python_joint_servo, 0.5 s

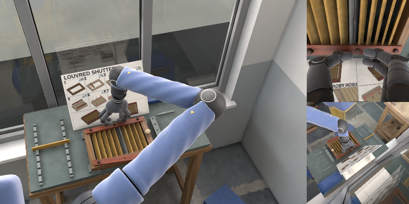R joints -5 105 0 116 -70 13 49, 564 -618 76, 11 11 -99, 33 93 14, 25, tips 0 -24 159, 15 23 160, -15 23 160. Torso joints 580. Base. Camera -363 -110 1386, 52 -43 -74, -61 -79 3
arm.servo_j([-0.085, 1.836, -0.003, 2.024, -1.226, 0.234, 0.858])
arm.gripper.move(0.025)
arm.move_thumb(0.000, -0.024, 0.159)
arm.move_index(0.015, 0.023, 0.160)
arm.move_middle(-0.015, 0.023, 0.160)
torso.move(0.580)
base.move(0.000, 0.000, 0.000)

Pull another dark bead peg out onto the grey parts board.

arm.servo_j([-0.067, 1.818, -0.027, 2.027, -1.222, 0.214, 0.847])
arm.gripper.move(0.009)
arm.move_thumb(0.000, -0.017, 0.159)
arm.move_index(0.015, 0.013, 0.160)
arm.move_middle(-0.015, 0.013, 0.160)
